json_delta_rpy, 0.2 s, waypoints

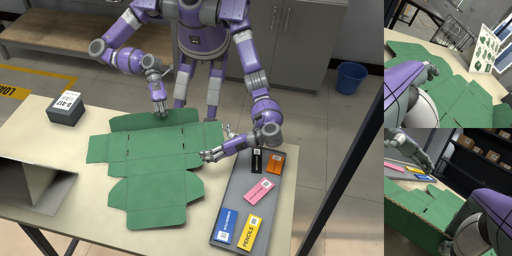R 468 -7 883, 29 25 -92, 86 36 37, 0, tips 15 39 124, 18 51 124, 5 51 124, -12 50 121. L 581 222 920, -39 -85 -35, -92 39 8, 96, tips 15 36 106, 21 -129 107, 4 -130 108, -12 -131 105. Base. Camera 1414 398 1916, -64 -20 -74, -28 96 -2

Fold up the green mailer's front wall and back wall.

{"right": {"position": {"x": -0.5, "y": -6.0, "z": 5.1}, "rotation": {"roll": 0.2, "pitch": 0.2, "yaw": 0.1}, "thumb": {"thumb_x": 3.0, "thumb_y": 30.1, "thumb_z": -15.0}, "index": {"index_x": 1.8, "index_y": -17.0, "index_z": -8.3}, "middle": {"middle_x": 0.1, "middle_y": -8.1, "middle_z": -4.0}, "ring": {"ring_x": 0.6, "ring_y": -3.2, "ring_z": -1.3}}, "left": {"position": {"x": 0.8, "y": 0.1, "z": 4.8}, "rotation": {"roll": -4.2, "pitch": 6.7, "yaw": 3.8}, "thumb": {"thumb_x": 0.3, "thumb_y": 0.7, "thumb_z": -0.1}, "index": {"index_x": -0.1, "index_y": 0.1, "index_z": 0.0}, "middle": {"middle_x": -0.1, "middle_y": 0.2, "middle_z": -0.4}, "ring": {"ring_x": -0.5, "ring_y": -0.1, "ring_z": -0.8}}, "base": {"forward": -0.2, "left": 0.0, "turn_left": 0.0}}
